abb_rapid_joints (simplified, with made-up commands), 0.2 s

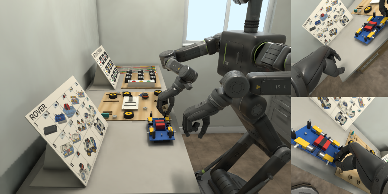R joints 73 12 -92 106 36 -98 101, 423 33 65, 0 0 -100, 99 -15 0, 4, tips 15 37 124, 23 57 125, 6 56 125, -10 43 56, -22 41 51. L joints 116 85 -120 111 90 -48 0, 428 381 152, 0 0 -100, -91 42 0, 15, tips 15 -26 124, 16 -68 125, 6 -44 74, -10 -40 66, -21 -39 60. Torso joints 337. Base. Camera 720 980 551, -19 -91 -38, -98 20 0
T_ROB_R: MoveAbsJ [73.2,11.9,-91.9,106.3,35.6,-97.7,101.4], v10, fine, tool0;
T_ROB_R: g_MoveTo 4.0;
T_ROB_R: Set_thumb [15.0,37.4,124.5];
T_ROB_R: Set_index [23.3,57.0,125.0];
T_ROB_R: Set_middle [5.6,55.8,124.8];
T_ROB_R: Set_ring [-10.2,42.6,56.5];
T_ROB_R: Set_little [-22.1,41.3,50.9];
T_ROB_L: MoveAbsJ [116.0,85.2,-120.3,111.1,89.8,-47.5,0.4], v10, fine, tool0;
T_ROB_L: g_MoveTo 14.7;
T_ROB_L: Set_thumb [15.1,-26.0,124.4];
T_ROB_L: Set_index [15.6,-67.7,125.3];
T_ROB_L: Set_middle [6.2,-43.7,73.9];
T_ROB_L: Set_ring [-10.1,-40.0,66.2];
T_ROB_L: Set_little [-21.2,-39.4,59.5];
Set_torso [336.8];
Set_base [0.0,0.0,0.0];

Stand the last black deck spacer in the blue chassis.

T_ROB_R: MoveAbsJ [72.8,11.8,-92.3,105.9,35.0,-97.1,101.5], v30, fine, tool0;
T_ROB_R: g_MoveTo 0.0;
T_ROB_R: Set_thumb [14.2,46.5,121.4];
T_ROB_R: Set_index [22.4,52.8,123.6];
T_ROB_R: Set_middle [5.6,52.5,123.3];
T_ROB_R: Set_ring [-10.2,43.1,56.0];
T_ROB_R: Set_little [-21.7,41.3,51.3];
T_ROB_L: MoveAbsJ [115.9,85.2,-120.3,111.0,89.9,-47.5,0.4], v10, fine, tool0;
T_ROB_L: g_MoveTo 14.4;
T_ROB_L: Set_thumb [15.3,-25.8,124.5];
T_ROB_L: Set_index [15.5,-67.5,125.2];
T_ROB_L: Set_middle [6.1,-43.2,73.4];
T_ROB_L: Set_little [-20.9,-39.5,59.0];
Set_base [0.2,-0.1,0.0];
